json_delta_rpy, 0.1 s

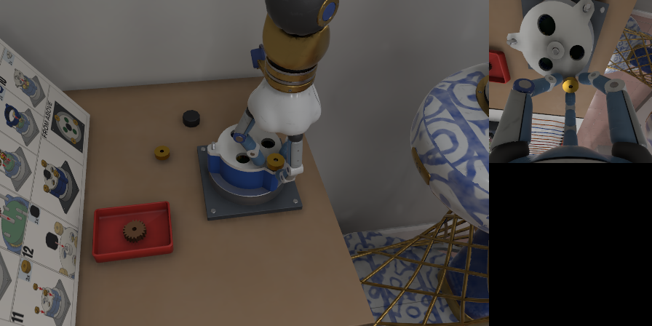R 435 3 97, 0 -1 -100, -95 32 0, 30, tips 0 -23 147, 20 11 146, -20 11 147. Base. Camera 568 404 565, -14 -64 -75, -99 16 5

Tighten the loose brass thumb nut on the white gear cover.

{"arm": {"position": {"x": 0.1, "y": 0.2, "z": 0.3}, "rotation": {"roll": 0.1, "pitch": 0.0, "yaw": 13.0}, "grip": 0.15, "thumb": {"thumb_x": 0.0, "thumb_y": 2.0, "thumb_z": 0.0}, "index": {"index_x": -2.0, "index_y": -1.0, "index_z": 0.0}, "middle": {"middle_x": 2.0, "middle_y": -1.0, "middle_z": 0.0}}}
